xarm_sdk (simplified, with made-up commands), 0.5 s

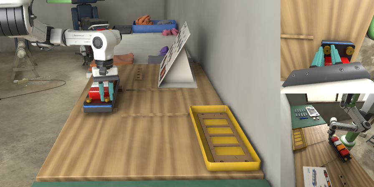R 552 218 75, 0 -1 -100, -91 -41 0, 25. Base. Camera 937 -939 533, -20 92 -35, 98 20 -3
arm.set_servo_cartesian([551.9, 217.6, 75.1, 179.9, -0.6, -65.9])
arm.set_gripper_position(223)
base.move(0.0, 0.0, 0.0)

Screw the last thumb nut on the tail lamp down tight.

arm.set_servo_cartesian([552.1, 217.8, 75.8, 180.4, -0.2, -134.3])
arm.set_gripper_position(0)
base.move(0.1, -0.1, 0.0)
